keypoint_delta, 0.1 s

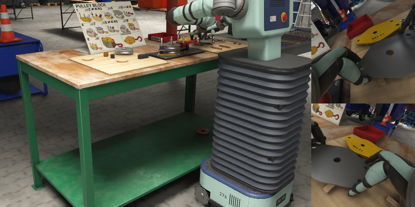R 341 377 2173, -30 85 -43, -82 0 58, 53, tips 11 -5 105, 12 83 106, 5 38 53. L 259 376 2062, 17 95 25, 82 0 -57, 14, tips 11 -20 103, 13 -56 104, 5 -37 58. Base. Camera 1248, 0 35 94, 100 -1 0

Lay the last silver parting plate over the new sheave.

R499498499488500509513500491t502519503i502482503m500500500 L501498500488499509511499493t503495500i500504500m500500498 B500500500
